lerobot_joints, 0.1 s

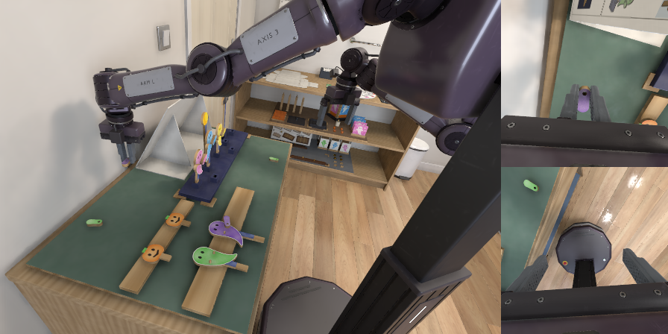R joints 0 1 -32 114 1 -113 31, 374 -36 1038, 0 0 -100, 0 -100 0, 110. L joints 32 42 26 25 -46 -67 -25, 438 650 914, -1 0 -100, -39 -92 0, 15. Torso joints 922. Base. Camera -296 553 1383, 75 -33 -57, -33 -94 11
{"right_j1.pos": -0.5, "right_j2.pos": 0.7, "right_j3.pos": -32.1, "right_j4.pos": 114.2, "right_j5.pos": 0.8, "right_j6.pos": -113.5, "right_j7.pos": 31.4, "right_grip.pos": 100, "left_j1.pos": 32.0, "left_j2.pos": 42.1, "left_j3.pos": 26.0, "left_j4.pos": 24.9, "left_j5.pos": -46.0, "left_j6.pos": -67.5, "left_j7.pos": -24.9, "left_grip.pos": 14, "t1.pos": 922.4, "forward.pos": 0.0, "left.pos": 0.0, "turn_left.pos": 0.0}

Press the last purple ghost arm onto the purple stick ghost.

{"right_j1.pos": -0.4, "right_j2.pos": 0.7, "right_j3.pos": -32.1, "right_j4.pos": 114.4, "right_j5.pos": 0.8, "right_j6.pos": -113.7, "right_j7.pos": 31.4, "right_grip.pos": 100, "left_j1.pos": 31.9, "left_j2.pos": 42.1, "left_j3.pos": 26.1, "left_j4.pos": 25.1, "left_j5.pos": -46.3, "left_j6.pos": -67.7, "left_j7.pos": -24.7, "left_grip.pos": 0, "t1.pos": 921.8, "forward.pos": 0.1, "left.pos": 0.1, "turn_left.pos": 0.0}
